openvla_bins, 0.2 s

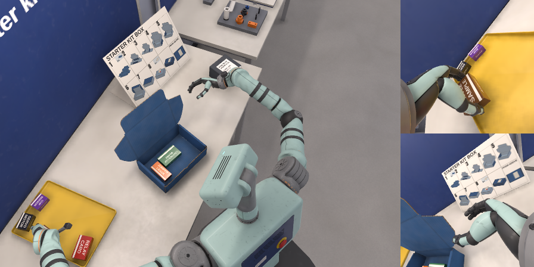R -25 -175 1452, -72 69 -8, -59 -54 61, 50, tips 13 8 105, 18 71 105, 4 71 105. L -576 383 1265, -2 50 86, 85 47 -25, 67, tips 13 -1 105, 18 -80 105, 3 -81 105. Base. Camera 2137, 0 -51 -86

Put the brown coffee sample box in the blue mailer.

128 128 128 128 128 128 159 128 128 128 128 128 128 128 128 128 149 110 121 128 130 131 166 128 128 128 128 128 128 128 128 128 128 128 128
